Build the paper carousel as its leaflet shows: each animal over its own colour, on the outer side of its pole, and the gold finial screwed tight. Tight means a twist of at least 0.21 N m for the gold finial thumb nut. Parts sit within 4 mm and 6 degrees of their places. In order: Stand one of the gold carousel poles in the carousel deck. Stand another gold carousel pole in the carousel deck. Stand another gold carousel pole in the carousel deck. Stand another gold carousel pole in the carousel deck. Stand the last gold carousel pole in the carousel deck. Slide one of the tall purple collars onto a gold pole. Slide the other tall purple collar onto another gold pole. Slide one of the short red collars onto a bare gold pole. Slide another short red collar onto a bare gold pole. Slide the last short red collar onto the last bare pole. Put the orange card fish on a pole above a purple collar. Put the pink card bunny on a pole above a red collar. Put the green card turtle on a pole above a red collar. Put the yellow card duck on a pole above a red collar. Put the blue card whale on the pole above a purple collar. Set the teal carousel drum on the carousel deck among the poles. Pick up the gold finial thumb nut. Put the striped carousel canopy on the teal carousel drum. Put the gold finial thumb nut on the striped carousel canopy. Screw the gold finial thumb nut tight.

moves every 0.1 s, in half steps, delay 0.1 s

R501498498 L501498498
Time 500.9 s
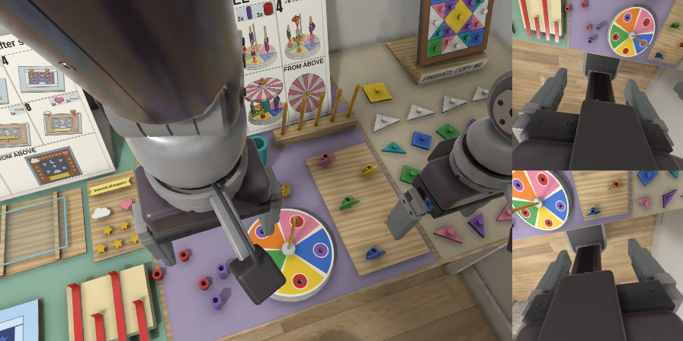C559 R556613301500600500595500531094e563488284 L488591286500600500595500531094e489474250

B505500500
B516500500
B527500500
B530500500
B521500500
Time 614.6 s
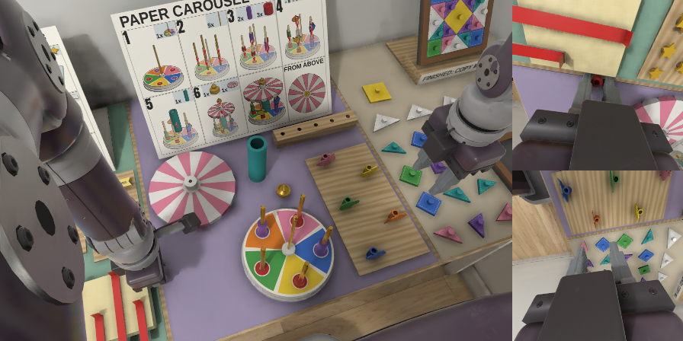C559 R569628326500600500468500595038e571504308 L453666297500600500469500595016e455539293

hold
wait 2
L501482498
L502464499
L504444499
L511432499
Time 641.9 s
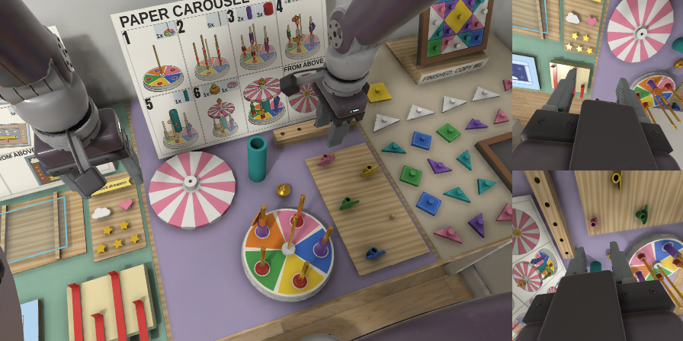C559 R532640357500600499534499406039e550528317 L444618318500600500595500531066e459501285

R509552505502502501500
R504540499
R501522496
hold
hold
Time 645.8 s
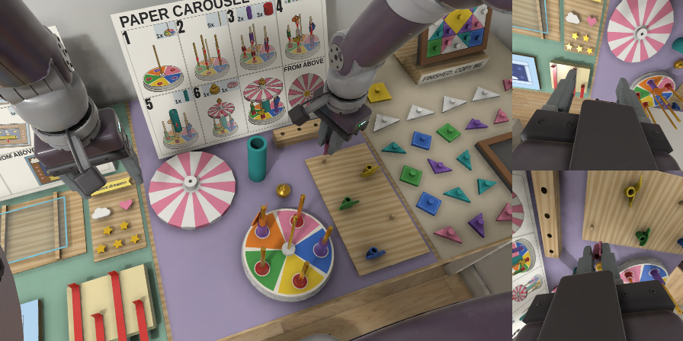C559 R533644354500600500568500426016e549530317 L444618318500600500595500531066e459501285

R496474484500462500500e500482485
R497474482498462499500
R497474482498464499500
R496474484500464500500
R494474484500462500500
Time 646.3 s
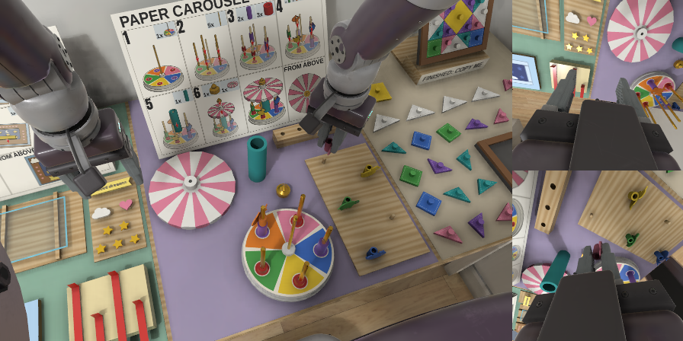C559 R532638350500600500589500454016e549523313 L444618318500600500595500531066e459502285

R494474484500462500500
R494474484500462500500
R496474484500462500500
R496474484498464499500
R496474484498464499500
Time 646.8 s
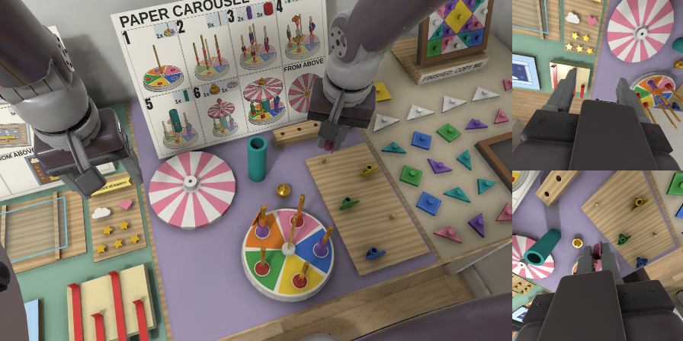C559 R530631346500600500599500487016e548517309 L444618318500600500595500531066e459502285

R496474484500462500500
R494476484500462500500
R495478482500462500500
R491484479500462500500
R491492474500464500500
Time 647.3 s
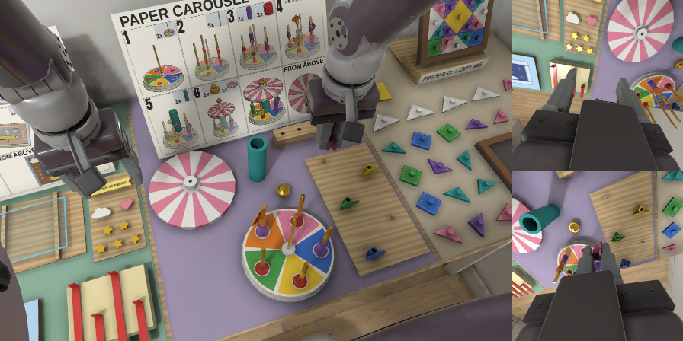C559 R528626342499600500598500521016e548512306 L444618318500600500595500531066e459502285

R489498472498464499500
R489498472500462500500
R487498473500462500500
R487498471500462500500
R489498472500464500500
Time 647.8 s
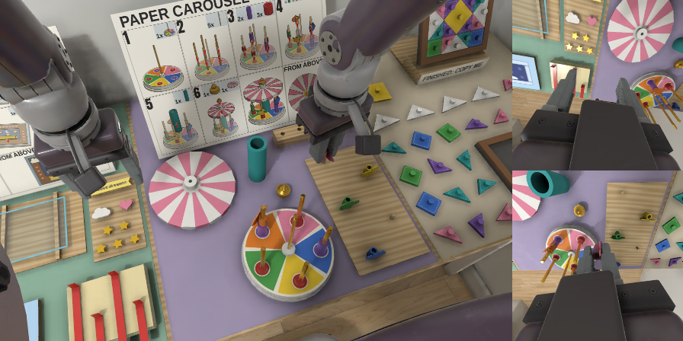C559 R525626336500600500586500550016e546510303 L444618318500600500595500531066e459502285

R489496474500464500500
R491496474498462499500
R489496474500462500500
R489496474499462502500
R489496474499462502500
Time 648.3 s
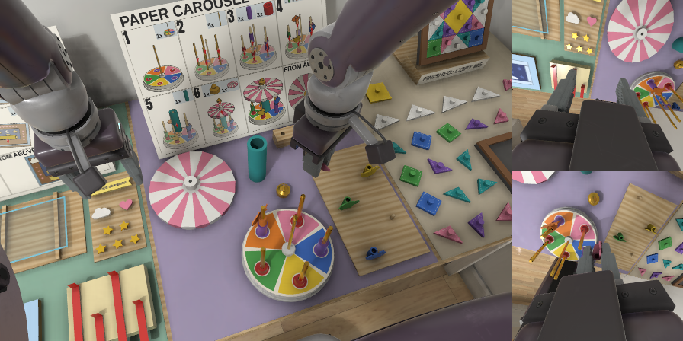C559 R522625329500600500564500577016e544509299 L444618318500600500595500531066e459502285

R489498472500464500500
R489498472500464500500
R488502476500466500500
R491508481500472500500
R496518486500484500500
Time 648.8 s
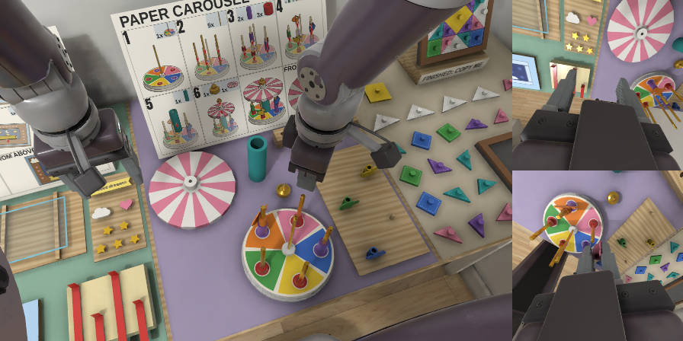C559 R518626322500600500534500594016e541508296 L444618318500600500595500531066e459502285

R500524494499494502500
R501516498
R501504498500500500500
hold
hold
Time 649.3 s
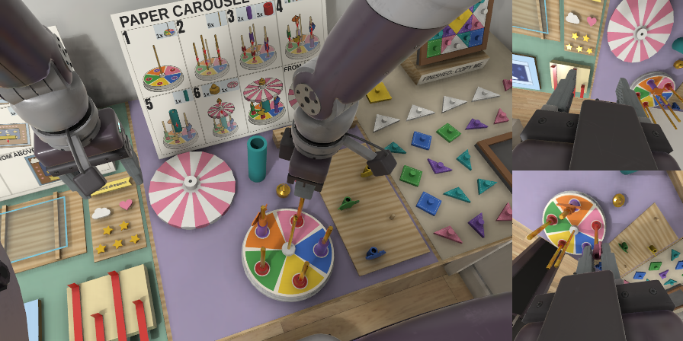C559 R518629322500600500532500595016e540510296 L444618318500600500595500531066e459502285

hold
R502500499498500501500
R501502496495500503500
R501502496495500503500
R502502499497500503500
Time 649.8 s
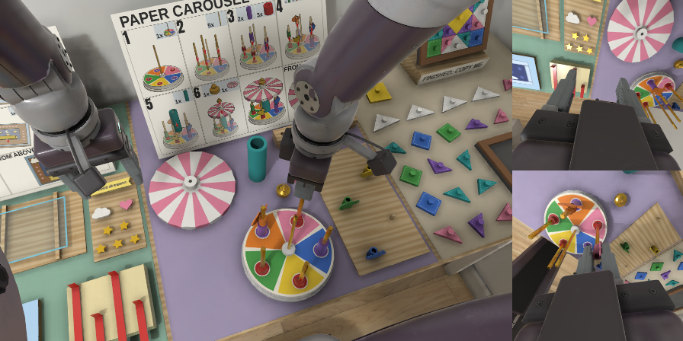C559 R517629321499600498532503595016e540511297 L444618318500600500595500531066e459502285

R502506499
R501508498
R501508498
R501508498
R501508498
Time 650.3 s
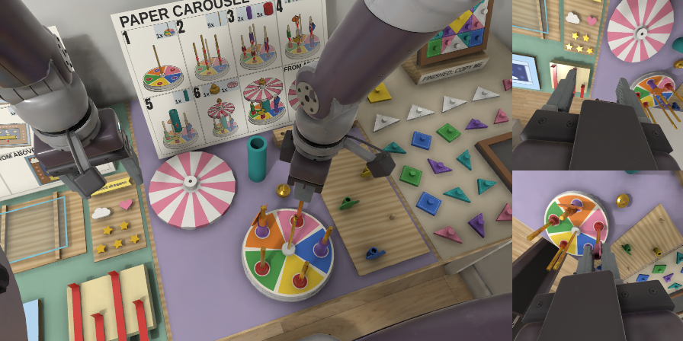C559 R517632321498600497532504595016e540513298 L444618318500600500595500531066e459502285

R501508498
R502508499
R502510499
R501510498
R501512496
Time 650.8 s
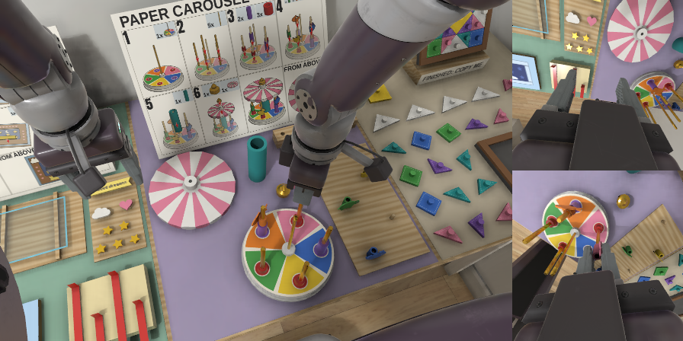C559 R517635321498600497532504595016e539515299 L444618318500600500595500531066e459502285

R501512496
R501510498
R501508498
R501510498
R502510499
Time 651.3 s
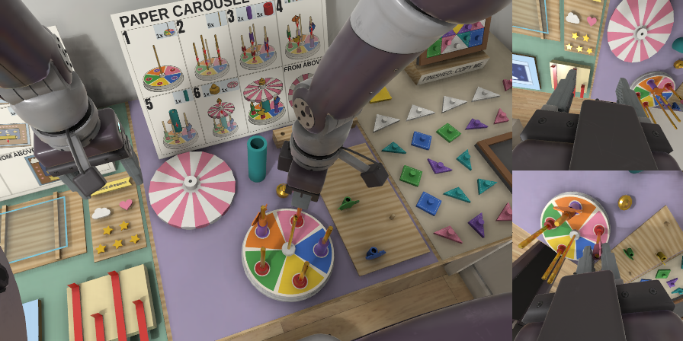C559 R517638321498600497532504595016e538518300 L444618318500600500595500531066e459502285

R502510499
R502510499
R503510497
R503510497
R501510498
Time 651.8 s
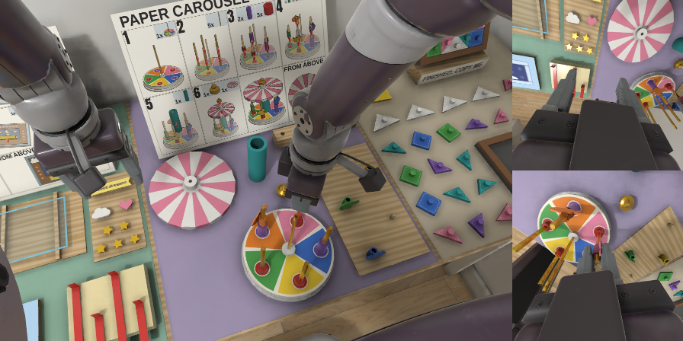C559 R517641321498600496532504595016e537520300 L444618318500600500595500531066e459502285

R500510500
R502510501
R502512499
R502512499
R502510499
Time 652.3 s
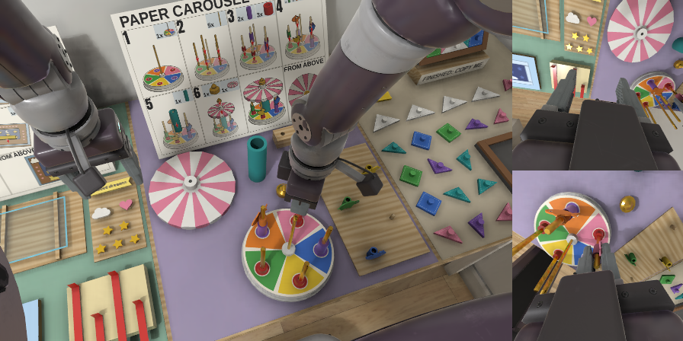C559 R517644321498600497531504595016e537523301 L444618318500600500595500531066e459502285

R502510499
R501510498
R501510498
R501510498
R502510499
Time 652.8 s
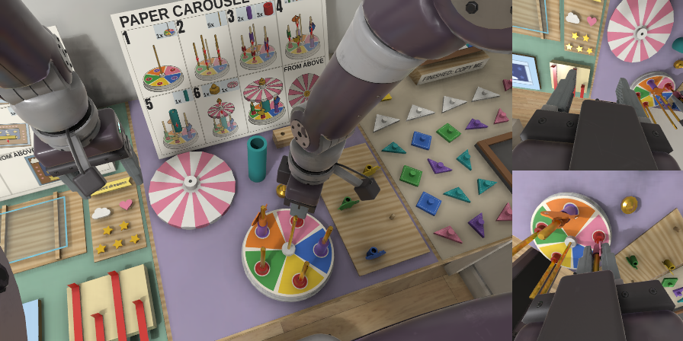C559 R517647321498600496532504595016e536526302 L444618318500600500595500531066e459502285

R501510498
R501510498
R502510499
R502508499
R502510499
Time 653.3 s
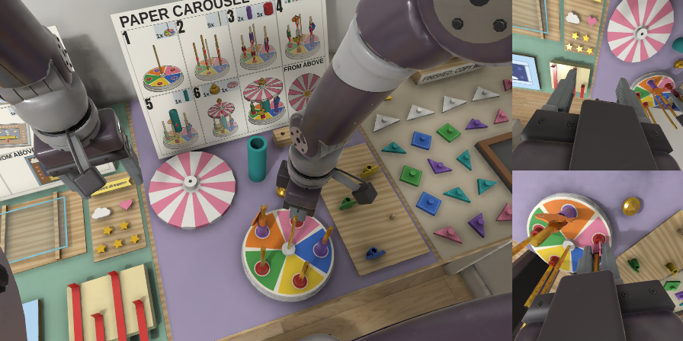C559 R517650321498600497532504595016e536529302 L444618318500600500595500531066e459502285

R502510499
R502510499
R502508499
R502506499
R502506499
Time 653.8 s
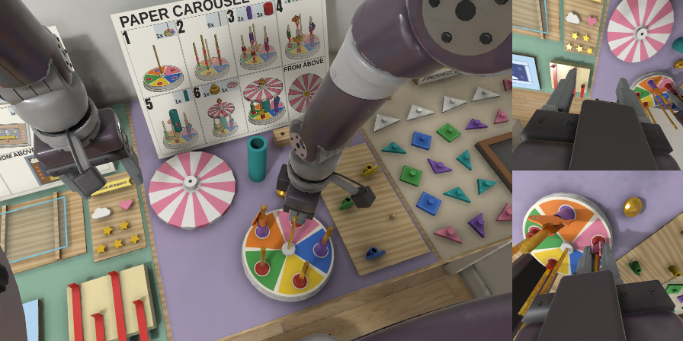C559 R517653321498600497532504595016e535531303 L444618318500600500595500531066e459502285

R501506498
R501504498
R502498499
hold
hold
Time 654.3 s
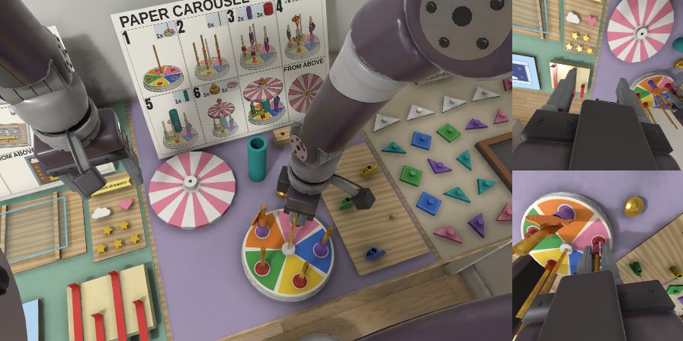C559 R518654321498600497532504595016e535532303 L444619318500600500595500531066e459502285

hold
hold
hold
R500498500500500500524
hold
hold
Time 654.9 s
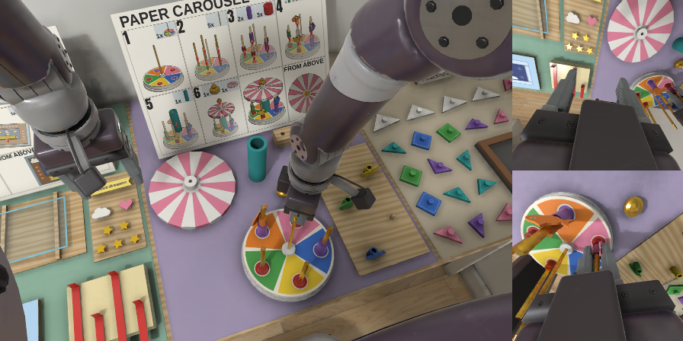C559 R517654321498600497532504595033e535532303 L444618318500600500595500531066e459502285

hold
R501494498
R501468498
R502438499
R504422499
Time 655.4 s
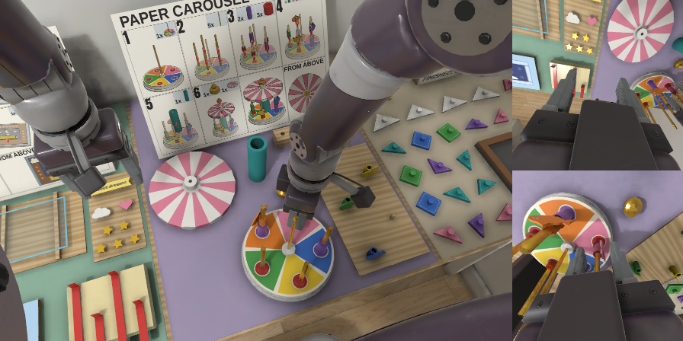C559 R517650321498600497532504595040e536526302 L444619318500600500595500531066e459502285

R504420499
R502420499
R502426499
R502452499
hold
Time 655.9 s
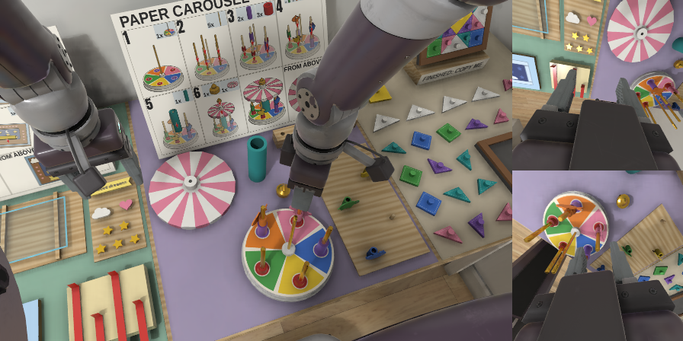C559 R517631321497600497532504595040e540512298 L444618318500600500595500531066e459502285

hold
hold
R510498501500492500500
R521498506500484500500
R536496512502474499500
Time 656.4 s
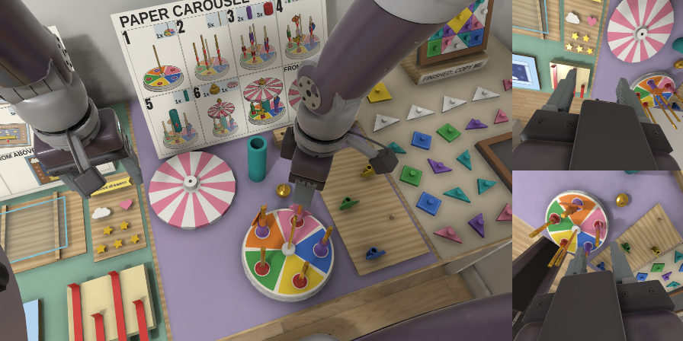C559 R519629321498600496528504596040e541510298 L444619318500600500595500531066e459502285

R545496517502468499500
R547496517504464499500
R547496517504464499500
R547494519502464499500
R544500521502464499500
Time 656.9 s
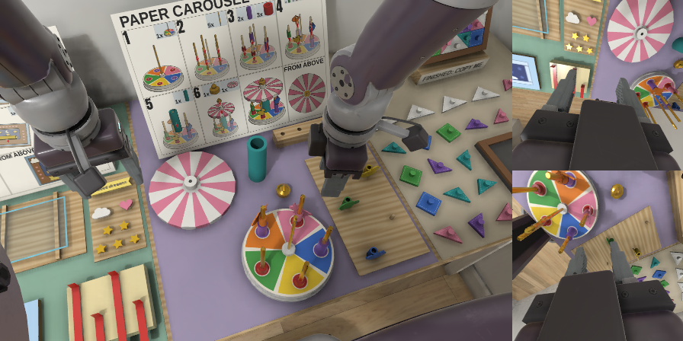C559 R530628326499600499498501600040e548509300 L444618318500600500595500531066e459502285

R543522518502468499500
R541548516502472499500
R537568515502478499500
R534578512502484499500
R527578508500490500500
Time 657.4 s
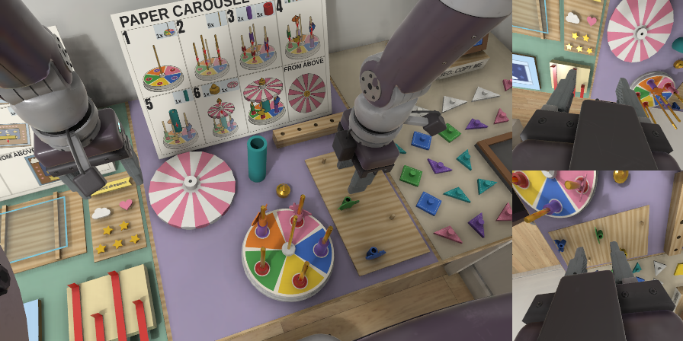C559 R540639331500600499473501596040e552519308 L444618318500600500595500531066e459502285

R517568505500494500500
R508554502502496501500
R502538501
R501520498
hold
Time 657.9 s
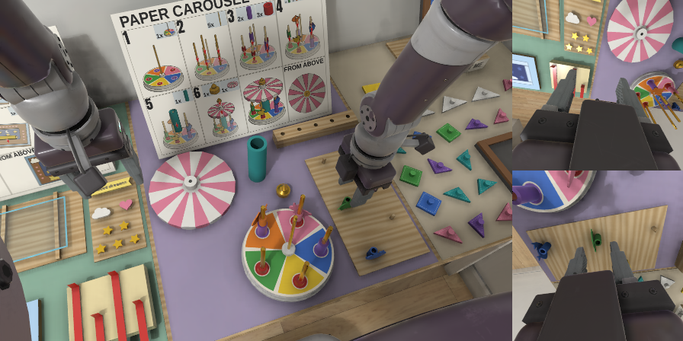C559 R543654332500600499468501595040e552531312 L444618318500600500595500531066e459502285

hold
hold
R501504498
R499510498
R499518496
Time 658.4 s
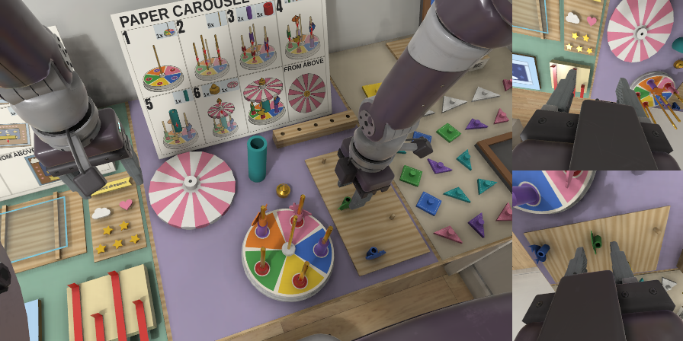C559 R543656332500600500468500595040e551532312 L444618318500600500595500531066e459502285

R499524496
R501526498
R501524498
R501518498
R501510498
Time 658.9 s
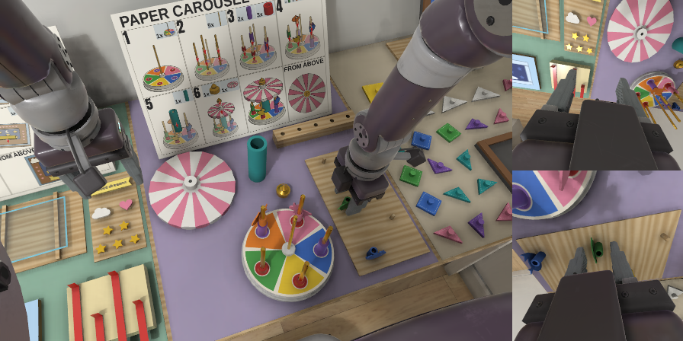C559 R543662332500600499468501595040e551538313 L444618318500600500595500531066e459502285

R501504498
hold
hold
R500498500500500500470
hold
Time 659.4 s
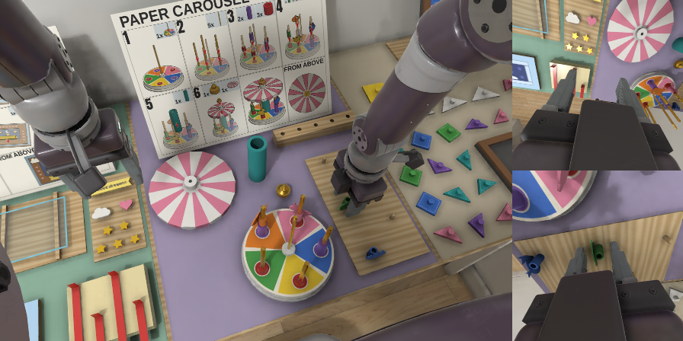C559 R543663332500600500468500595023e551539313 L444618318500600500595500531066e459502285

hold
hold
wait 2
R501484498
R501466498
R501444498500502500500
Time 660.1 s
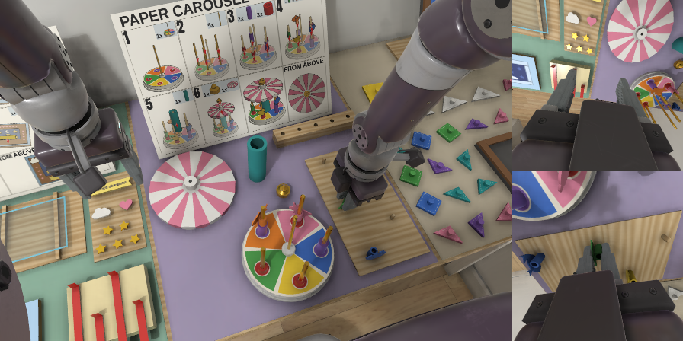C559 R543661332500600500468500595015e551538313 L444618318500600500595500531066e459502285

R499430498500506500500
R491424495500516500500
R483428493498524499500
R479430494498530499500
R479430494498532499500
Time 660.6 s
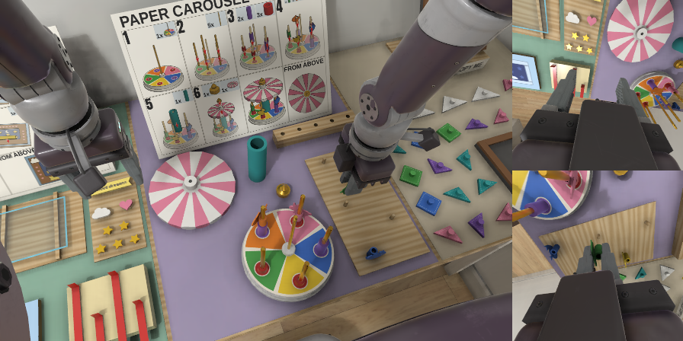C559 R540641331500600500484500599015e551519308 L444618318500600500595500531066e459502285

R479428492498532499500
R477428492498532499500
R464442486498532499500
R451460482500534500500
R437478480499534502500
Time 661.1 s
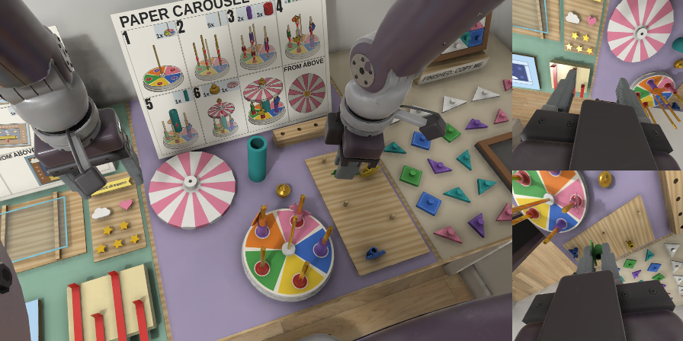C559 R531626329500600501513499599015e548507300 L444618318500600500595500531066e459502285

R429488478498532501500
R426494475498532501500
R427496473499532502500
R427496473499532502500
R427498471499532502500
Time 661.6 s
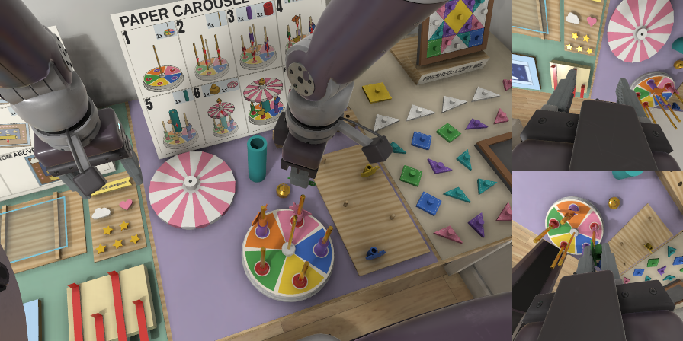C559 R512624323500600500541500591015e537508296 L444618318500600500595500531066e459502285

R427498471499532502500
R431496470499532502500
R449496459499534502500
R474498445500534500500
R498498433500534500500
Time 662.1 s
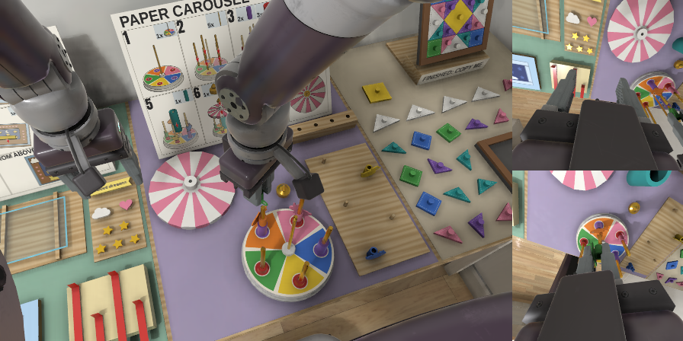C559 R497624313500600500566500575015e529509289 L444619318500600500595500531066e459502285

R514500429499532502500
R516504434499528502500
R515510446498522499500
R511520468498514499500
R506524485
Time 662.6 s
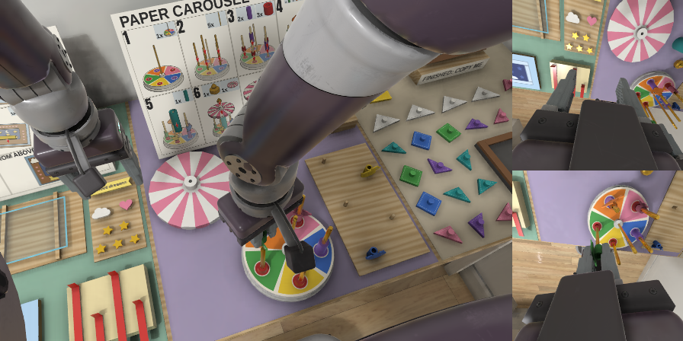C559 R500626299500600500581500558015e528507282 L444618318500600500595500531066e459502285

R504518495
hold
hold
hold
hold
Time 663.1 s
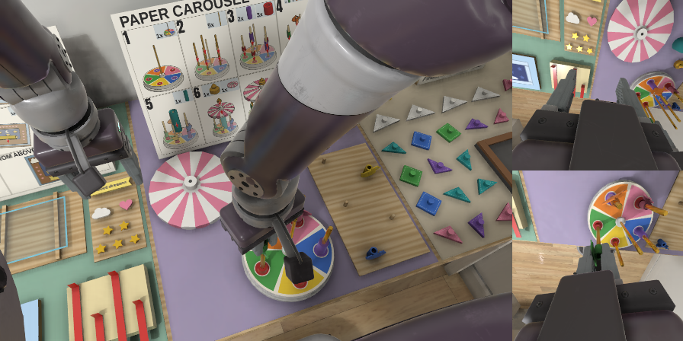C559 R500628298500600500581500558015e528509282 L444618318500600500595500531066e459502285

hold
R502500501
hold
R502502499
R502504499
R502506499
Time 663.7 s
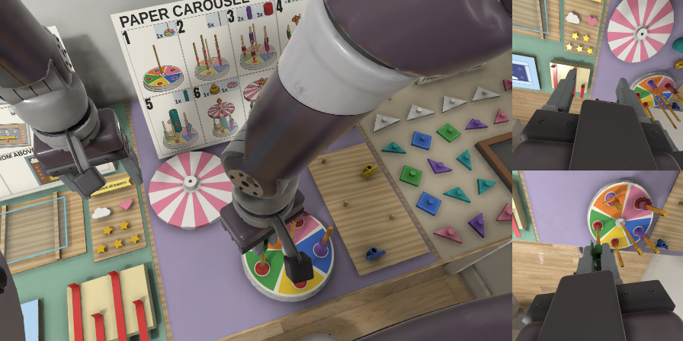C559 R500629298500600500581500558015e527509283 L444619318500600500595500531066e459502285

R504506499
R504508499
R502508499
R501508498
R501508498
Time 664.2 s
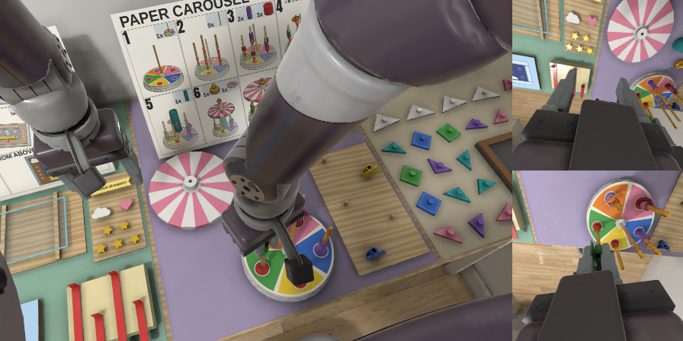C559 R500631298500600500581500558015e527511283 L444618318500600500595500531066e459502285

R502508499
R502510499
R502510499
R502510499
R502510499
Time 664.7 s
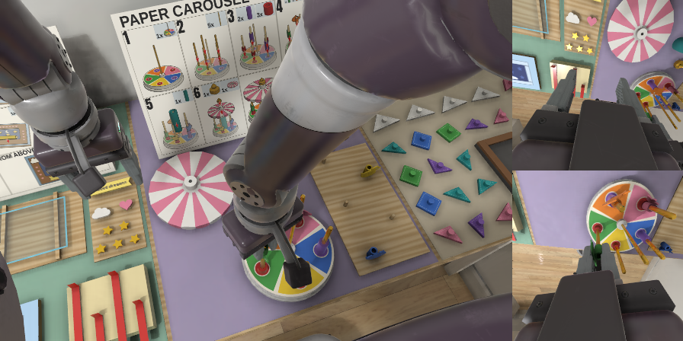C559 R500634298500600500581500558015e526513284 L444618318500600500595500531066e459502285

R501510498
R501510498
R502510499
R502510499
R502510499
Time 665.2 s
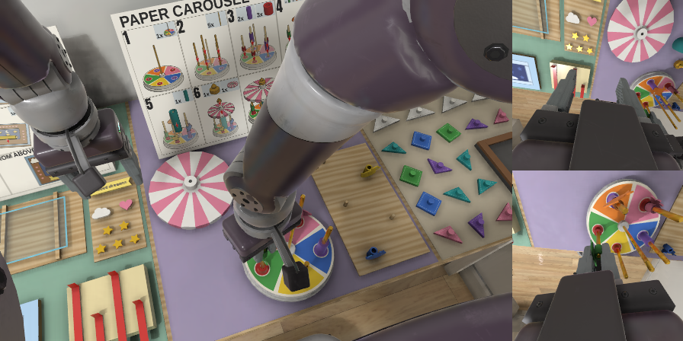C559 R500637298500600500581500558015e525516284 L444618318500600500595500531066e459502285

R502510499
R502510499
R502510499
R502510499
R502510499
